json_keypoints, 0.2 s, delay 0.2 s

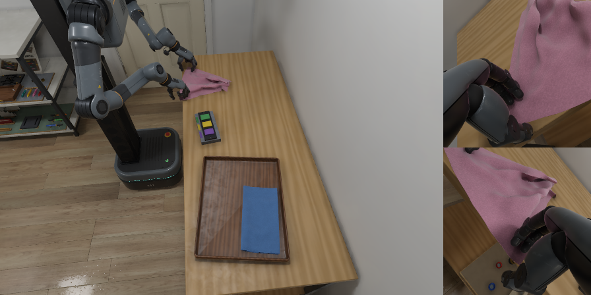R 308 -94 19, -7 -2 -100, 95 31 -7, 39, tips 17 19 123, 26 75 125, 6 75 124, -13 40 67. L 361 132 18, -7 0 -100, -100 3 7, 40, tips 17 -19 124, 26 -75 124, 6 -75 124, -13 -40 67. Base. Camera 437 -1127 953, 6 58 -81, 99 -11 -1
{"right": {"points": [316.3, -91.6, 138.5, 280.2, -103.8, 20.9, 336.2, -85.2, 16.6], "thumb": [16.7, 19.0, 123.2], "index": [26.0, 74.5, 124.8], "middle": [5.6, 75.0, 124.3], "ring": [-13.1, 40.1, 66.7]}, "left": {"points": [368.8, 132.8, 137.7, 330.9, 133.2, 20.0, 390.4, 131.7, 16.0], "thumb": [16.9, -18.8, 123.5], "index": [26.1, -74.7, 124.3], "middle": [5.6, -75.0, 124.3], "ring": [-13.1, -40.1, 66.6]}, "base": [0.0, 0.0, 0.000]}

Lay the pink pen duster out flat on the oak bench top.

{"right": {"points": [313.0, -99.6, 137.7, 277.8, -114.2, 20.0, 332.6, -91.6, 15.9], "thumb": [16.4, 18.3, 122.9], "index": [26.0, 74.5, 123.8], "middle": [5.6, 76.0, 124.1], "ring": [-13.5, 40.1, 66.8]}, "left": {"points": [331.6, 128.2, 135.3, 293.6, 122.7, 17.8, 352.1, 131.1, 13.5], "thumb": [16.9, -18.9, 123.5], "index": [26.1, -74.7, 125.3], "middle": [5.6, -75.2, 124.8], "ring": [-13.4, -39.5, 66.7]}}
